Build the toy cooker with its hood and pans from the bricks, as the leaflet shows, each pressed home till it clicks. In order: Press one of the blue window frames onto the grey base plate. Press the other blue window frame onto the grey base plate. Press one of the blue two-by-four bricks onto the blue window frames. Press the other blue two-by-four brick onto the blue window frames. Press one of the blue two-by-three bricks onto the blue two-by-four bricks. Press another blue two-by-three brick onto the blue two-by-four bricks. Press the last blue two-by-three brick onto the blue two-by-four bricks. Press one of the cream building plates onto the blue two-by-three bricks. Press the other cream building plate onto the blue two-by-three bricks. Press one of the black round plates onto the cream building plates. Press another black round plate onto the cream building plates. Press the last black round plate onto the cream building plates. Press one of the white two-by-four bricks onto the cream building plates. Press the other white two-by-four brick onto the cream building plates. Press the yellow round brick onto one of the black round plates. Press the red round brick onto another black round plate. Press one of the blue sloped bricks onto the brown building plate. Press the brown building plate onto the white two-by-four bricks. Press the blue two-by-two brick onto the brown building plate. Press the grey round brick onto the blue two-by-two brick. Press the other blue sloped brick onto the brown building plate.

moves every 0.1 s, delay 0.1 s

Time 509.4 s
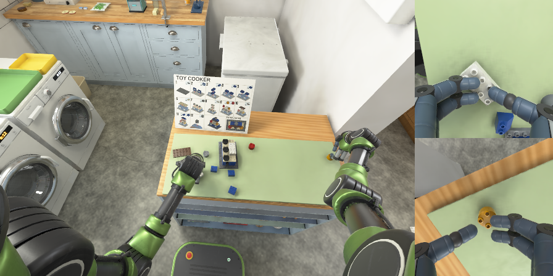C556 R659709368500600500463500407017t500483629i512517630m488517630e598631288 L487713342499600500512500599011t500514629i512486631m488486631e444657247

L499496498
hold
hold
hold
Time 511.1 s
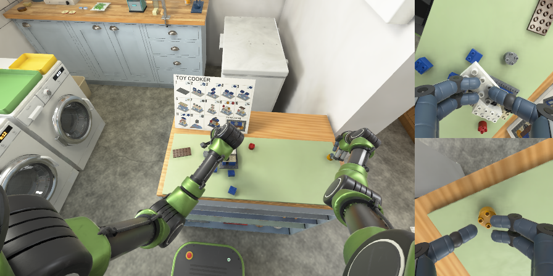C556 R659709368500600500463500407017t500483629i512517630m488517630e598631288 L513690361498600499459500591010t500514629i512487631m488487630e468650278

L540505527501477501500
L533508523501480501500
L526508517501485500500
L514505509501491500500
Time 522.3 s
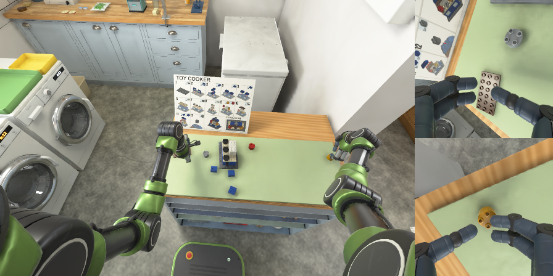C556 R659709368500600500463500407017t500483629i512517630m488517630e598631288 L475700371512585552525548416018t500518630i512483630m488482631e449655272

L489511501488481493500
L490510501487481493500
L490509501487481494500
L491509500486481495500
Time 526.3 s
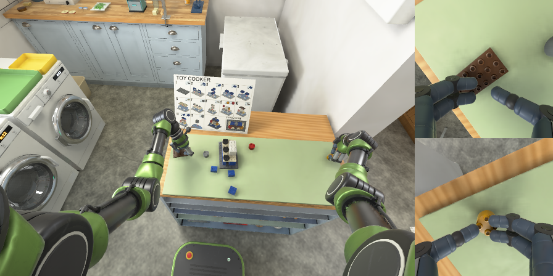C556 R659713368500600499463499407012t500485630i512515631m488515631e599630289 L468712372500600501582500443018t500518630i512483630m488482631e448645296

Rt500502498
Rt500503499i500497499m500497499
hold
hold
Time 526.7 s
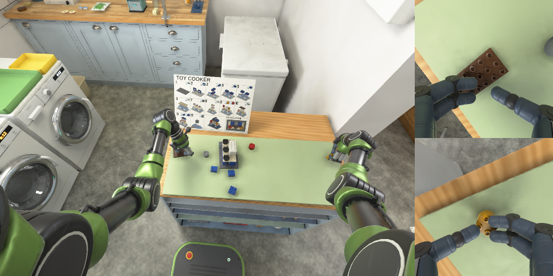C556 R659713368500600499463499407011t500486628i512514630m488514630e599630289 L468712372500600500582500443018t500518630i512483630m488482631e448645296

R499498498t500503499
R499496498
R499494499
R499492500
R499492500
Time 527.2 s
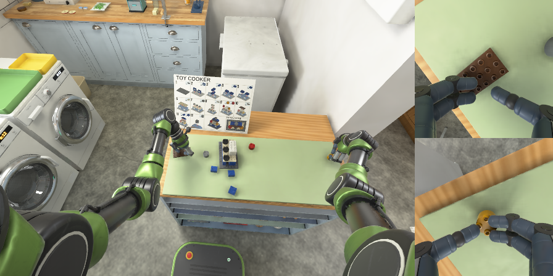C556 R659712367500600499463499407011t500486629i512514630m488514631e599630289 L468712372500600500582500443018t500518630i512483630m488482631e448645296

hold
hold
hold
hold
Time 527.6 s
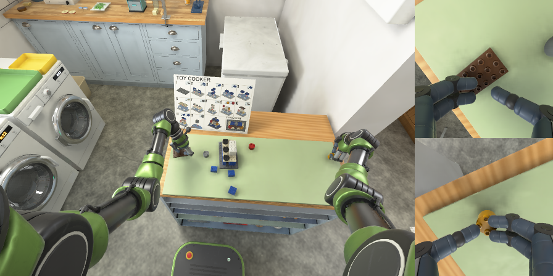C556 R659711368500600499463499407011t500486629i512514630m488514631e599630289 L468712372500600501582500443018t500518630i512483630m488482631e448645296

hold
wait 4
R499501498
R499503498
R499504499
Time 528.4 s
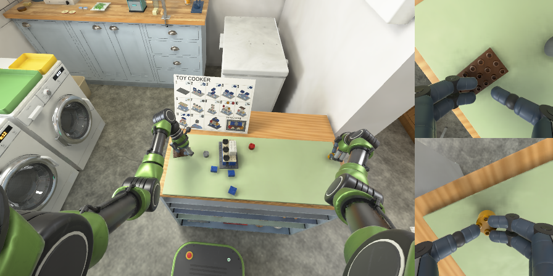C556 R659712368500600499463499407010t500487629i512514630m488514631e599630289 L468712372500600500582500443018t500518630i512483630m488482631e448645296

R499504499
Rt500501500i500499500m500499500
R498501499t500499500i500501500m500501500
Rt500497500i500503500m500503500
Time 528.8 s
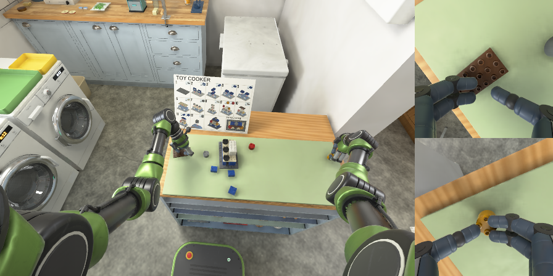C556 R660713368500600499463499407010t500487629i512514630m488514630e599629289 L468712372500600501582500443018t500518630i512483630m488482631e448645296

Rt500496500i500504500m500504500
Rt500495500i500504500m500504500
Rt500496500m500503500
hold
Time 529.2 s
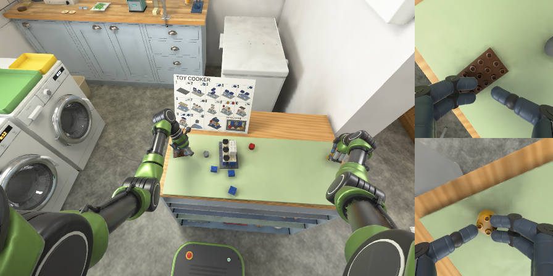C556 R659713368500600499463499407018t500482629i512518630m488518631e599629290 L468712372500600500582500443018t500518630i512483630m488482631e448645296

R499497498t500498501i500501500
R499495498
R499491498
R499487499
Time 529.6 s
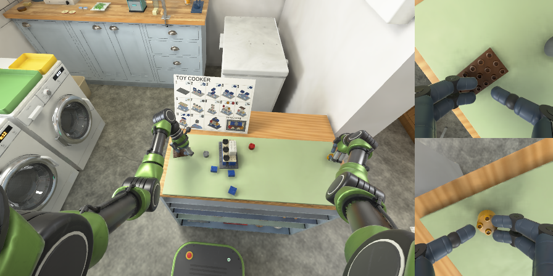C556 R660713368500600499463499407022t500480630i512519630m488519631e599630289 L468712372500600501582500443018t500518630i512483630m488482631e448645296

R498485499
R498487499
hold
hold
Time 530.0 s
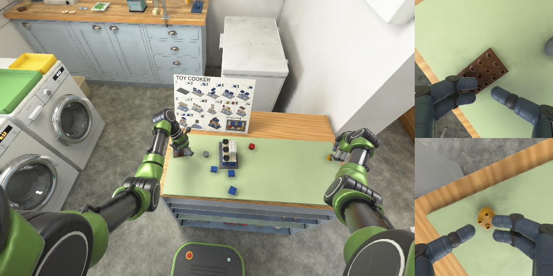C556 R659709368500600499463499407022t500480630i512519630m488519631e598631288 L468712372500600500582500443018t500518630i512483630m488482631e448645296

R499499499
hold
hold
hold
Rt500498502i500502502m500502502
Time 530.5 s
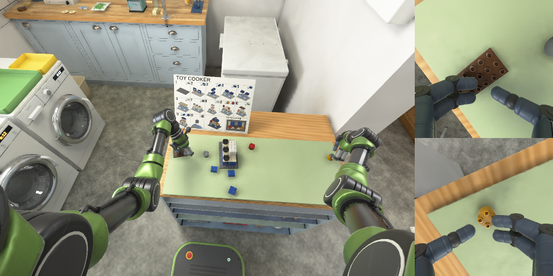C556 R659709368500600499463499407022t500480630i512519630m488519631e598631288 L468712372500600500582500443018t500518630i512483630m488482631e448645296

Rt500486511i500514511m500514511
Rt500466517i500534517m500534517
Rt500454513i500542514m500542514
Rt500462505i500536505m500536505
hold
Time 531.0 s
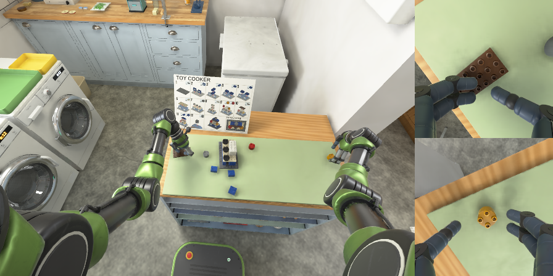C556 R659709368500600499463499407085t500448647i512550648m488550648e598631288 L468712372500600501582500443018t500518630i512483630m488482631e448645296

Rt500491498i500512498m500512498
Ri500507499
Rm500504499
Rt500508500i500491500m500492500
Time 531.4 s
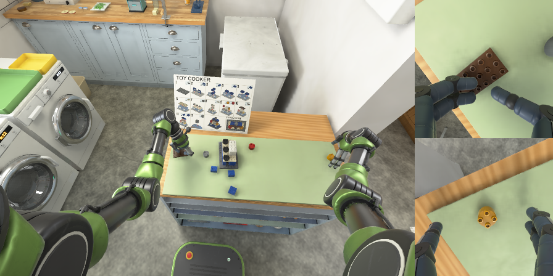C556 R659709368500600499463499407126t500425645i512574647m488573647e598631288 L468712372500600500582500443018t500518630i512483630m488482631e448645296

Rt500512500i500488500m500489500
Rt500511499i500490499m500489499
Rt500511499i500490499m500490499
Rt500512500i500489500m500489500
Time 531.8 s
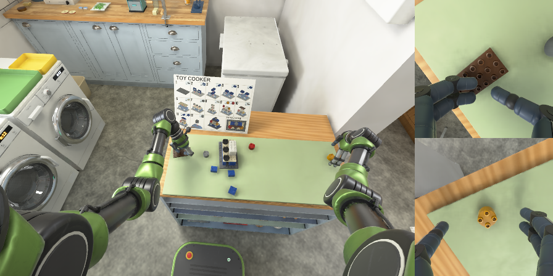C556 R659709368500600499463499407106t500438645i512561647m488561647e598631288 L468712372500600500582500443018t500518630i512483630m488482631e448645296

Rt500513500i500488500m500488500
Rt500513500i500488500m500488500
Rt500512500i500488500m500488500
Rt500512500i500488500m500488500
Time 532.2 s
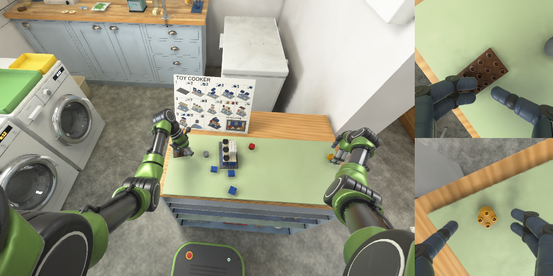C556 R659709368500600499463499407073t500455645i512545647m488545647e598631288 L468712372500600500582500443018t500518630i512483630m488482631e448645296

Rt500512500i500488500m500488500
Rt500512500i500488500m500488500
Rt500503500i500498500m500498500
Rt500511498i500492499m500492499
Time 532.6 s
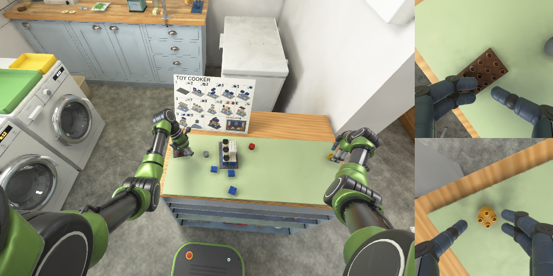C556 R659709368500600499463499407048t500468645i512533647m488533647e598631288 L468712372500600500582500443018t500518630i512483630m488482631e448645296

Rt500501500i500498500m500499500
Rt500509498i500492499m500492499
Rt500499501i500498500m500498500
Rt500504499i500496499m500496499
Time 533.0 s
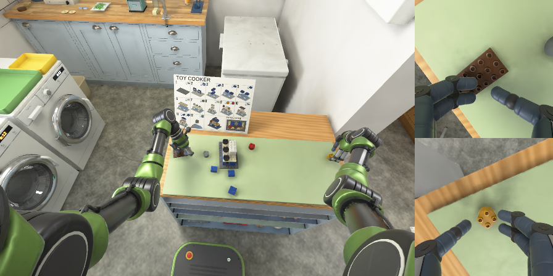C556 R659709368500600499463499407036t500474644i512527646m488527646e598631288 L468712372500600500582500443018t500518630i512483630m488482631e448645296

Rt500497501i500501500m500501500
hold
Ri500501501m500501501
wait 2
R498505497
R498511495501500500500
R498513495
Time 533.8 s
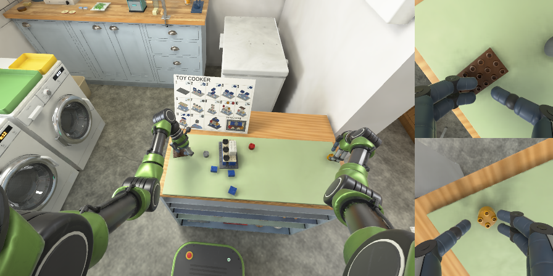C556 R659709368500600499463499407039t500472645i512528647m488528647e598631288 L468712372500600500582500443018t500518630i512483630m488482631e448645296

R498510496
R498506498
R498503499
R498501499
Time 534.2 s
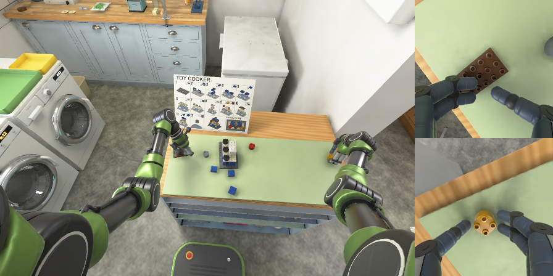C556 R659713367500600500463500407039t500472645i512528647m488528647e598631288 L468712372500600501582500443018t500518630i512483630m488482631e448645296

hold
R499499499
hold
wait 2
Rt500505500i500495500m500495500
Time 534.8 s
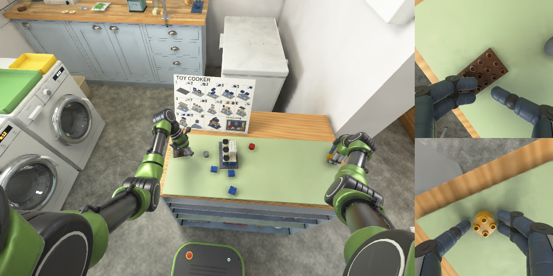C556 R659714367500600500463500407039t500472645i512528647m488528647e599631288 L468712372500600501582500443018t500518630i512483630m488482631e448645296

hold
Rt500505500i500495500m500495500
Rt500505500i500495500m500495500
Rt500505500i500495500m500495500
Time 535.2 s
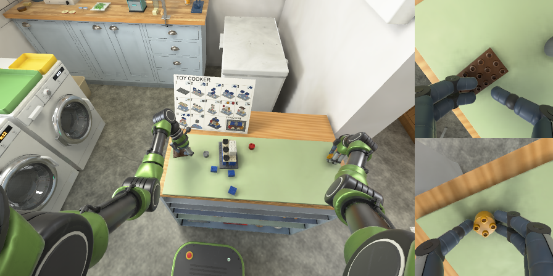C556 R659714367500600500463500407029t500477645i512523647m488523647e599631288 L468712372500600500582500443018t500518630i512483630m488482631e448645296

Rt500505500i500495500m500495500
Rt500501500i500498500m500499500
Rt500504498i500496498m500497498
Rt500507497i500494498m500495498
hold
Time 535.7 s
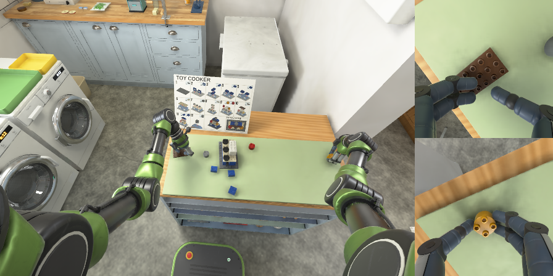C556 R659714367500600500463500407025t500479645i512521647m488520647e599631288 L468712372500600500582500443018t500518630i512483630m488482631e448645296

hold
R499496498m500495499
R498494498
R499492498
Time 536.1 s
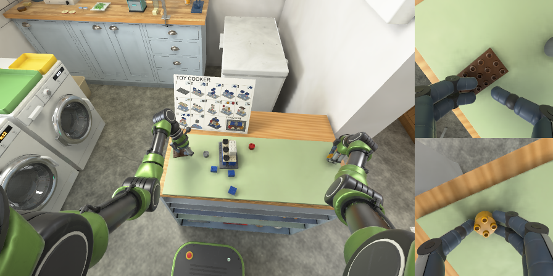C556 R659714367500600500463500407024t500479645i512521647m488520647e599631288 L468712372500600500582500443018t500518630i512483630m488482631e448645296

R499491498
R499493498
hold
hold
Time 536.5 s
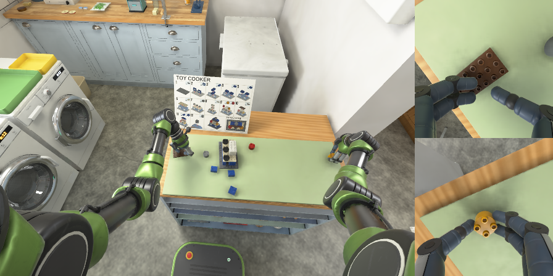C556 R659712366500600500463500407024t500479645i512521647m488520647e598632287 L468712372500600500582500443018t500518630i512483630m488482631e448645296

hold
R490494498500498500500
R480489496500496500500
R465483494500493499500
R454479493500490499500
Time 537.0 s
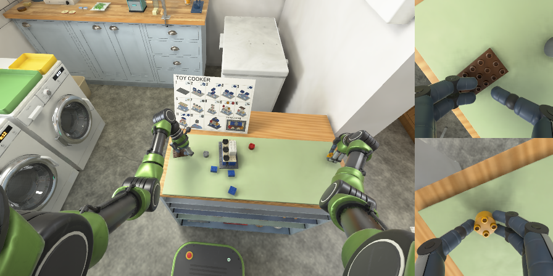C556 R654709366500600500467500406024t500479645i512521647m488520647e593637284 L468712372500600500582500443018t500518630i512483630m488482631e448645296

R448479493500488500500
R447481494500487500500
R447484493500487500500
R446487492500487500500
